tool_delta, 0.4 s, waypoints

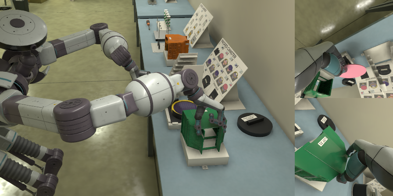R 265 760 903, 5 94 -34, 99 0 14, 57, tips 22 7 153, 22 114 156, 9 56 79. L 51 775 1320, 97 23 6, 21 -96 21, 0, tips 22 -48 153, 25 -66 155, 9 -56 79. Base. Camera 933, 0 55 83, 100 0 0

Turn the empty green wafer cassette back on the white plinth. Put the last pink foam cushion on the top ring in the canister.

R500496500504499508485t500511500i500489501m500500500 L430484554506501500501t501487495i502514494m500500500 B500500500
